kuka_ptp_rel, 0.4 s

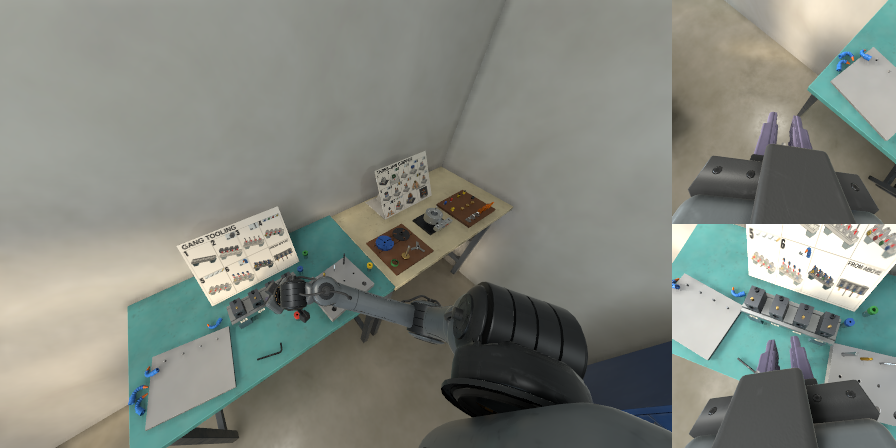R joints 0 23 -7 111 -22 -70 39, 532 -294 1102, 61 -11 -79, -4 -99 11, 20. L joints -2 4 -2 111 15 -72 -12, 532 293 1103, 60 11 -79, 4 -99 -12, 20. Torso joints 677. Base. Head -65 46. Camera 194 -73 1811, 29 -63 -72, -91 -42 0

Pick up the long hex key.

R: PTP_REL {A1 -0.20, A2 -0.01, A3 0.39, A4 0.12, A5 -0.29, A6 0.01, A7 -0.06}
L: PTP_REL {A1 -0.15, A2 0.05, A3 -0.33, A4 0.05, A5 0.24, A6 0.05, A7 0.12}
SET_base({forward -1.8, left -2.6, turn_left -2.57})
